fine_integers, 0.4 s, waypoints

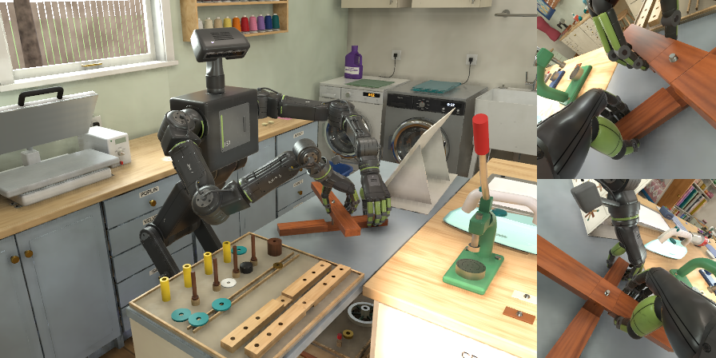R 540 -83 85, -7 9 -99, 66 75 2, 37, tips 15 22 124, 21 74 125, 4 74 125, -12 73 121, -27 71 109. L 595 27 20, 0 0 -100, -66 75 0, 39, tips 15 -19 125, 21 -73 126, 5 -73 124, -12 -72 122, -28 -70 109. Base. Camera 1088 -1209 663, -54 76 -36, 82 57 -2
54033,-8259,8493,-10789,-28492,-871,3738,1496,2164,12407,2125,7422,12542,430,7383,12520,-1231,7310,12148,-2720,7067,10944,59507,2653,2027,-11051,29368,-20,3917,1524,-1905,12475,2115,-7294,12585,453,-7349,12427,-1218,-7218,12192,-2792,-6991,10942,0,0,0

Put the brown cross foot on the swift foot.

54031,-8254,7583,-10838,-28605,-697,2292,1752,6372,10701,2059,5042,11893,469,6105,12173,-1260,6627,11978,-2714,7053,10942,59498,2656,1995,-11009,29381,-18,2379,1413,-3712,12147,2082,-5856,12273,464,-7156,12367,-1211,-7049,12135,-2786,-6976,10941,0,0,1
